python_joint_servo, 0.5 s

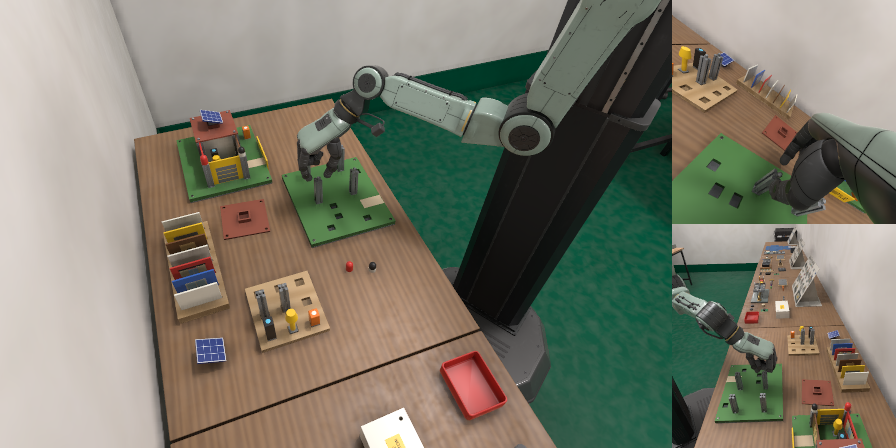R joints 77 3 94 27 -68 -46, 288 -455 917, 3 -3 -100, 82 -58 4, 15, tips 19 32 149, 20 80 150, 8 52 88, -13 48 79. Torso joints 828. Base. Camera 914 95 1675, -52 -41 -75, -63 78 1
arm.servo_j([1.347, 0.055, 1.634, 0.471, -1.183, -0.799])
arm.gripper.move(0.015)
arm.move_thumb(0.019, 0.032, 0.149)
arm.move_index(0.020, 0.080, 0.150)
arm.move_middle(0.008, 0.052, 0.088)
arm.move_ring(-0.013, 0.048, 0.079)
torso.move(0.828)
base.move(0.000, 0.000, 0.000)

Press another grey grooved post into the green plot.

arm.servo_j([1.145, 0.001, 1.793, 0.225, -1.150, -0.347])
arm.move_middle(0.007, 0.052, 0.089)
arm.move_ring(-0.013, 0.048, 0.080)
